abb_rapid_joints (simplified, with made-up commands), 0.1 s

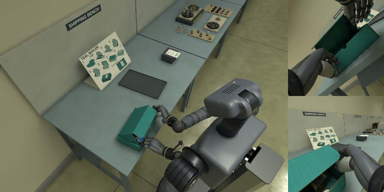R joints 28 25 -75 119 -42 -90 128, 492 -34 116, 72 37 -58, 64 -67 37, 1, tips 17 41 124, 21 61 125, 4 53 125, -12 52 121, -27 54 109. L joints -5 27 -65 123 -71 -85 74, 370 118 45, 62 26 -74, -75 -9 -65, 10, tips 15 -34 125, 21 -59 125, 4 -59 125, -13 -60 122, -27 -62 109. Torso joints 760. Base. Camera -2 478 1152, 47 -43 -77, -68 -74 -1
T_ROB_R: MoveAbsJ [28.3,25.2,-75.4,118.9,-41.5,-89.6,128.0], v10, fine, tool0;
T_ROB_R: g_MoveTo 0.8;
T_ROB_R: Set_thumb [16.5,41.2,123.7];
T_ROB_R: Set_index [20.8,61.0,125.2];
T_ROB_R: Set_middle [3.9,53.2,124.7];
T_ROB_R: Set_ring [-12.0,52.3,121.1];
T_ROB_R: Set_little [-27.2,54.0,109.2];
T_ROB_L: MoveAbsJ [-5.1,27.3,-64.9,123.3,-71.4,-85.1,74.2], v10, fine, tool0;
T_ROB_L: g_MoveTo 10.0;
T_ROB_L: Set_thumb [15.1,-33.8,124.6];
T_ROB_L: Set_index [21.2,-58.8,125.4];
T_ROB_L: Set_middle [4.2,-58.9,124.8];
T_ROB_L: Set_ring [-12.5,-60.0,121.9];
T_ROB_L: Set_little [-27.5,-62.2,109.2];
Set_torso [760.4];
Set_base [0.0,0.0,0.0];

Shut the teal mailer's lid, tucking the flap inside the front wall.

T_ROB_R: g_MoveTo 0.0;
T_ROB_R: Set_thumb [15.6,42.4,122.5];
T_ROB_R: Set_index [20.7,58.0,124.4];
T_ROB_R: Set_middle [3.9,53.1,124.7];
T_ROB_R: Set_ring [-12.0,52.2,121.1];
T_ROB_R: Set_little [-27.2,53.9,109.2];
T_ROB_L: MoveAbsJ [-3.9,32.2,-63.9,125.2,-67.6,-80.4,75.4], v200, fine, tool0;
T_ROB_L: g_MoveTo 10.5;
T_ROB_L: Set_thumb [15.2,-33.9,124.6];
T_ROB_L: Set_index [21.2,-59.0,125.5];
T_ROB_L: Set_middle [4.2,-59.7,125.1];
T_ROB_L: Set_little [-27.5,-62.1,109.3];
